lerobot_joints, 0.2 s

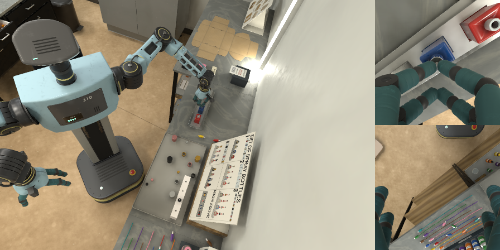R joints -19 131 45 121 132 -85 -38, 356 -205 399, 0 0 -100, 0 100 0, 112, tips 19 -66 131, 19 66 131, -19 66 131, -19 -66 131. L joints 89 131 -115 100 -94 64 -116, 135 624 94, 1 1 -100, 8 -100 -1, 0, tips 20 7 129, 19 -9 129, -19 -6 129, -19 6 129. Torso joints 724. Base. Camera 711 15 1198, -37 35 -86, 51 85 13
{"right_j1.pos": -19.4, "right_j2.pos": 130.8, "right_j3.pos": 44.8, "right_j4.pos": 121.4, "right_j5.pos": 132.0, "right_j6.pos": -84.7, "right_j7.pos": -37.8, "right_grip.pos": 100, "right_thumb_x.pos": 18.6, "right_thumb_y.pos": -65.8, "right_thumb_z.pos": 131.2, "right_index_x.pos": 18.6, "right_index_y.pos": 65.7, "right_index_z.pos": 131.2, "right_middle_x.pos": -18.6, "right_middle_y.pos": 65.7, "right_middle_z.pos": 131.2, "right_ring_x.pos": -18.6, "right_ring_y.pos": -65.7, "right_ring_z.pos": 131.2, "left_j1.pos": 89.3, "left_j2.pos": 131.1, "left_j3.pos": -114.6, "left_j4.pos": 99.9, "left_j5.pos": -94.3, "left_j6.pos": 64.1, "left_j7.pos": -115.9, "left_grip.pos": 0, "left_thumb_x.pos": 20.3, "left_thumb_y.pos": 7.4, "left_thumb_z.pos": 129.2, "left_index_x.pos": 18.6, "left_index_y.pos": -8.8, "left_index_z.pos": 129.5, "left_middle_x.pos": -18.6, "left_middle_y.pos": -5.8, "left_middle_z.pos": 128.6, "left_ring_x.pos": -18.6, "left_ring_y.pos": 6.0, "left_ring_z.pos": 128.6, "t1.pos": 724.1, "forward.pos": 0.0, "left.pos": 0.0, "turn_left.pos": 0.0}

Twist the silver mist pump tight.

{"right_j1.pos": -19.6, "right_j2.pos": 131.2, "right_j3.pos": 45.0, "right_j4.pos": 121.1, "right_j5.pos": 132.2, "right_j6.pos": -84.6, "right_j7.pos": -37.8, "right_grip.pos": 100, "right_thumb_x.pos": 18.6, "right_thumb_y.pos": -65.8, "right_thumb_z.pos": 131.2, "right_index_x.pos": 18.6, "right_index_y.pos": 65.7, "right_index_z.pos": 131.2, "right_middle_x.pos": -18.6, "right_middle_y.pos": 65.7, "right_middle_z.pos": 131.2, "right_ring_x.pos": -18.6, "right_ring_y.pos": -65.7, "right_ring_z.pos": 131.2, "left_j1.pos": 89.6, "left_j2.pos": 129.7, "left_j3.pos": -115.7, "left_j4.pos": 98.7, "left_j5.pos": -94.2, "left_j6.pos": 64.2, "left_j7.pos": -116.2, "left_grip.pos": 0, "left_thumb_x.pos": 19.3, "left_thumb_y.pos": 3.4, "left_thumb_z.pos": 127.2, "left_index_x.pos": 18.6, "left_index_y.pos": 1.2, "left_index_z.pos": 125.4, "left_middle_x.pos": -18.6, "left_middle_y.pos": -0.8, "left_middle_z.pos": 125.6, "left_ring_x.pos": -18.6, "left_ring_y.pos": 0.9, "left_ring_z.pos": 125.6, "t1.pos": 723.5, "forward.pos": 0.0, "left.pos": 0.0, "turn_left.pos": 0.0}
